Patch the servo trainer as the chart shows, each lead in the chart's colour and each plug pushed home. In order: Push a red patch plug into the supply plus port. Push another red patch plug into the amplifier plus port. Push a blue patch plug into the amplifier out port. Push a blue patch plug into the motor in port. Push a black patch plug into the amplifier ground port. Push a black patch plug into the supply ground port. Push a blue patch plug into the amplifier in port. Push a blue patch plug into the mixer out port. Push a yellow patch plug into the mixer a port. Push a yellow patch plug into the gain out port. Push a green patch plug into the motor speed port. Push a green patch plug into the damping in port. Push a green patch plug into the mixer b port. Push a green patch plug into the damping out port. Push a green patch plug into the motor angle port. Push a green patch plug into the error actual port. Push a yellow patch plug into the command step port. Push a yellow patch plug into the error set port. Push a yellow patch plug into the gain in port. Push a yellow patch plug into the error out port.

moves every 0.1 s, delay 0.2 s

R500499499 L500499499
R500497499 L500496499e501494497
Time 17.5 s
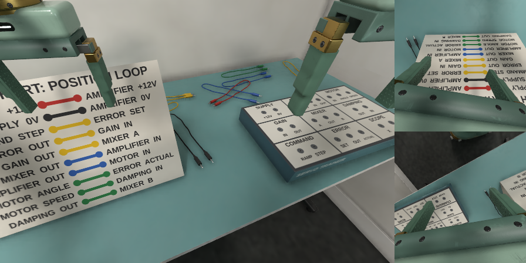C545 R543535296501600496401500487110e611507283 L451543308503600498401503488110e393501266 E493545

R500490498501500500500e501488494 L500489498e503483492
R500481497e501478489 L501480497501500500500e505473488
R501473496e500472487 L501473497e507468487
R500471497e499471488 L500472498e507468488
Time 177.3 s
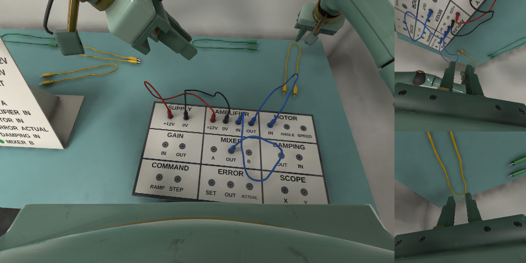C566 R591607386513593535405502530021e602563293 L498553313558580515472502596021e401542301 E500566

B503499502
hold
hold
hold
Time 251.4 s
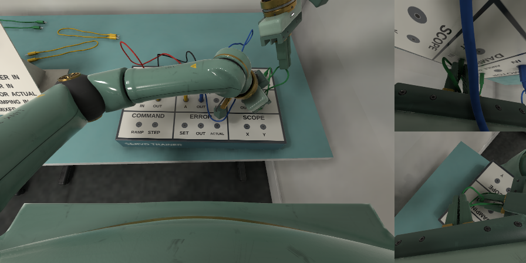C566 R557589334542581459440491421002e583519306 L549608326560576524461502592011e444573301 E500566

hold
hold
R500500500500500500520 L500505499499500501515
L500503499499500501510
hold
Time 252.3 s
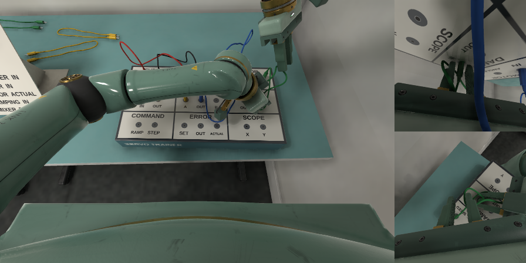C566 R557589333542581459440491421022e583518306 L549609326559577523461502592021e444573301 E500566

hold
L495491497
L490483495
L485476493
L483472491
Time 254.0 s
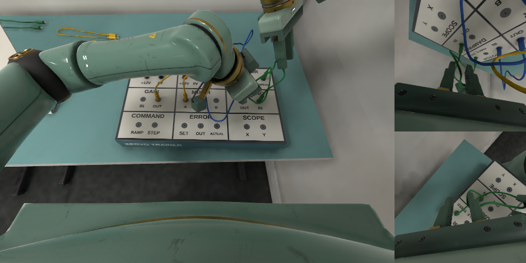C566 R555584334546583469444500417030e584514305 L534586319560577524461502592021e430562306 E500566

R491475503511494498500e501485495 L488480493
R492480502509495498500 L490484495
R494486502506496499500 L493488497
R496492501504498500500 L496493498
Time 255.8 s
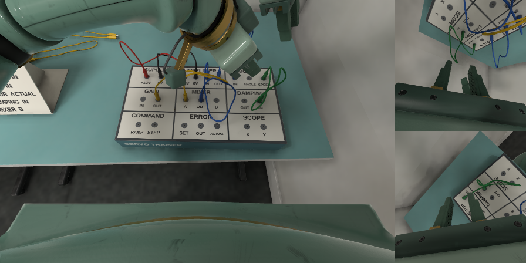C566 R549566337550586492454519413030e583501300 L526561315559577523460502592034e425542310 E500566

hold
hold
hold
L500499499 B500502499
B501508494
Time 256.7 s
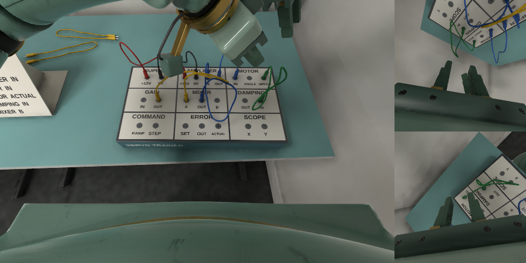C566 R549565337550586492454519413030e581501299 L526558315559577523461502592034e424540310 E500566

B506549463
B507555459
B507561455
B508566451
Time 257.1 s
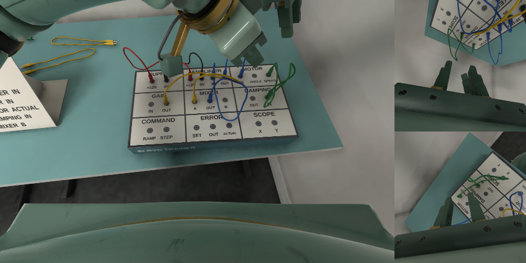C566 R549565337550586492454519413030e581501299 L525558315559577523461502592034e424540311 E500566

B509569448
B509571447
B509572447
B510572446
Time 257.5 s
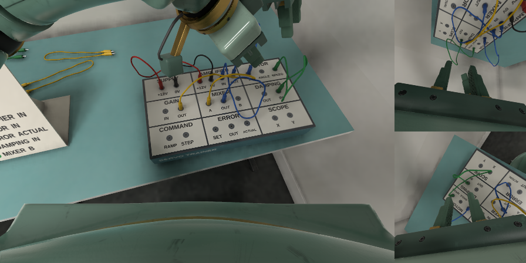C566 R549565337550586492454519413030e581501299 L526558315559577523461502592034e424540312 E500566

B509571447
B509569449
B508565452
B507560455
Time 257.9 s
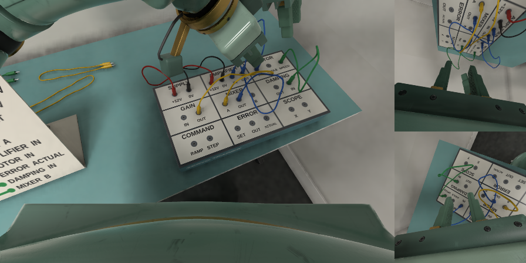C566 R549565337550586492454519413030e581501299 L526559315559577523461502592034e423540311 E500566

B506555459
B506548464
B505542469
B504534475
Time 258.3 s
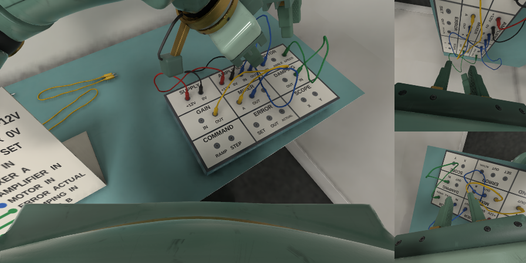C566 R550565337550586492454519413030e583501300 L526558315559577523461502592034e425540310 E500566

B502525482
B501516488
hold
hold
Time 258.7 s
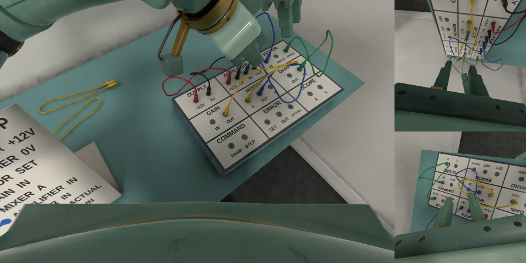C566 R550565337551586492454519413030e583501300 L526558315559577523461502592034e425540310 E500566

hold
hold
hold
R501498499501501502500 L487499497499501502488
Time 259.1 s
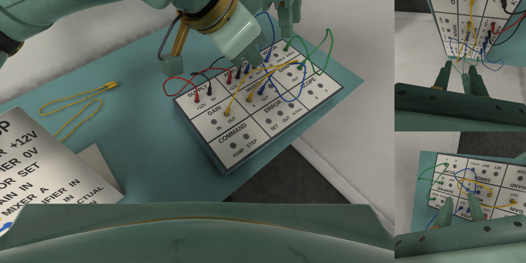C566 R549565337550586492454519413030e582501300 L525558315559577523461502592034e425540310 E500566

R502498499502502504500 L472498495498501504500
R502497497503503506500 L457498495497501506500
R502496496503503507500 L447499495497502508500
R504496497504503507500 L441500495496503509500
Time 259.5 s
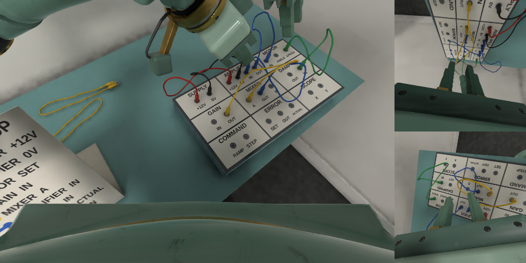C566 R550565337547588492451519415030e586501299 L518558314556580522461502592022e416537308 E500566

R504497497504503508500 L439500495496503509500e453494477
R504497496504503508500 L441500495496502509500
R504497496504503508500 L444499494496502509500
R504496497504503507500 L444498493496502509500
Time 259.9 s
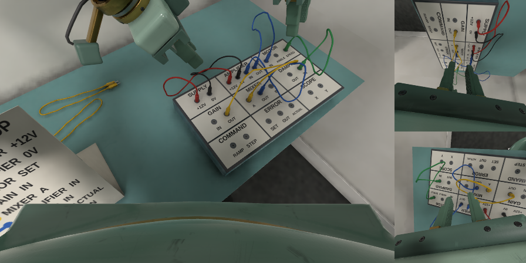C566 R551563335535593496445517418030e594502295 L491558312546587515464503593022e397534298 E500566

R504496497504503507500 L444498493497502509500
R504496497504503507500 L442499494497503510500
R503497497504503508500 L442501494496503510500
R504497497504503508500 L441503493496502509500
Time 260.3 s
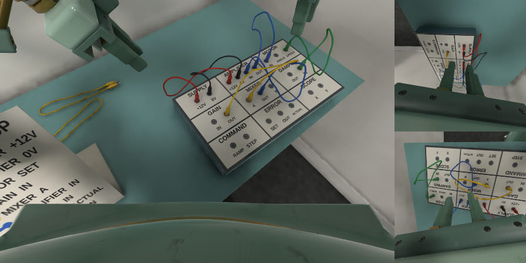C566 R553562335527596500440517422030e602503292 L471558310537592511467502594022e382531285 E500566

R504496497504503507500 L442505493497502509500
R505496497504503507500 L441507492497502510500
R504496496504503508500 L441509491497502510500
R504497497504503508500 L442509491497502509500
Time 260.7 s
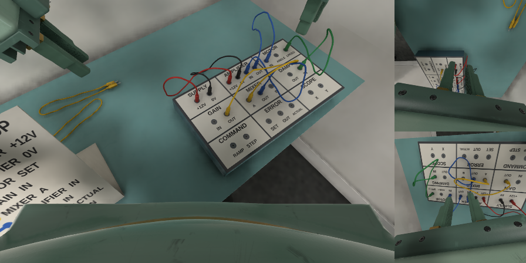C566 R554560334516599505435515425030e609505287 L446559308525597506470503595022e370531269 E500566

R504497497505503507500 L443508492497502509500
R504496497505503507500 L443509494496502510500
R505496497505503507500 L443511494497502510500
R505496497505502507500 L444514493497502509500
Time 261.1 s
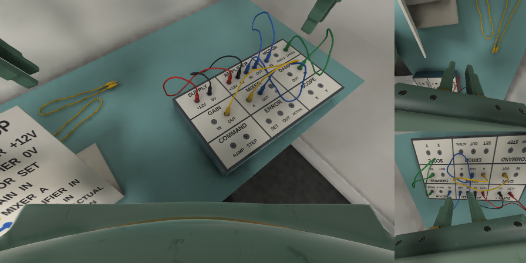C566 R555559333506599512431512429030e616509282 L423563305514599501472503596022e364532253 E500566

R504495496505502507500 L445516493497502509500
R504495496505503507500 L446519494498502510500
R504495497505503507500 L446521495498502510500
R504495497505502507500 L445521496498502509500
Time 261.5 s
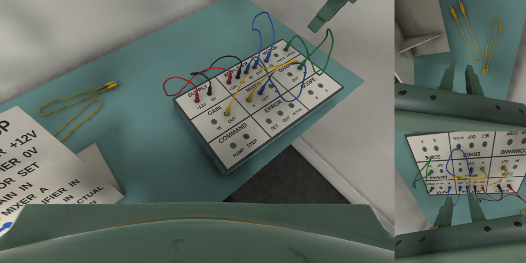C566 R557557332496598519427510432030e622512276 L400569303501600497475504597022e362532240 E500566

R504495497505502507500 L445520497498502509500
R504495497505502507500 L447522496498502509500
R505495498505502507500 L448524495498502509500
R505495497506502507500 L448525495499502509500
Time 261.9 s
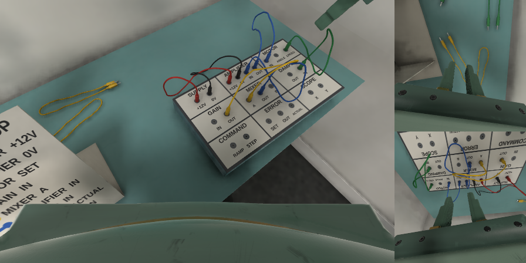C566 R559555331487596526424507436030e627515270 L377578301489599494477504597022e362532233 E500566

R505495497506502507500 L447524495499502509500
R504495497506502507500 L447523494499502509500
R505495498506502506500 L446523493499502509500
R505495498506502506500 L446524492499503509500
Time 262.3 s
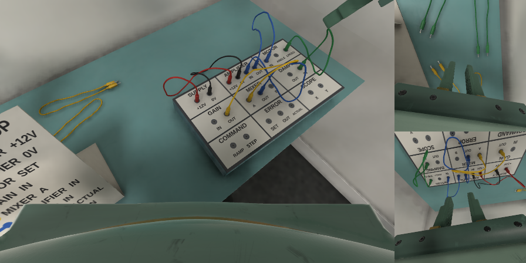C566 R561552330478591535421505439030e631520263 L356589300478597492479504598022e362532229 E500566

R504495498506502506500 L447526492499503509500e499505499
R504495498506502506500 L453526493499502509500
R504496497505502506500 L461526496499502508500
R503496498504501504500 L474524497500501506500
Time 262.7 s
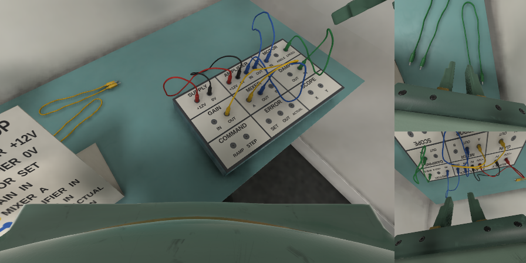C566 R562550329471585545419503442030e635523257 L332601297465593490482503598022e362533230 E500566

R502497498503501503500 L486519499500501505500
L495511500
hold
hold
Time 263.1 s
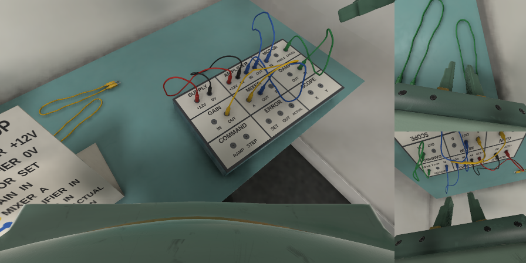C566 R563549329468581549418502443030e636525253 L325609296459591490483503599022e362534233 E500566

hold
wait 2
L499499500
L499499501
hold
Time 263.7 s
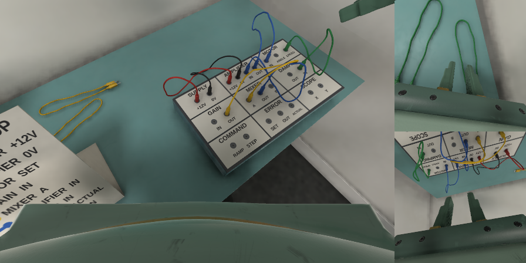C566 R563549329468581549418502443030e636525253 L325609296459590490484503599022e362534233 E500566

hold
hold
L494508499
L487517500
L482524500
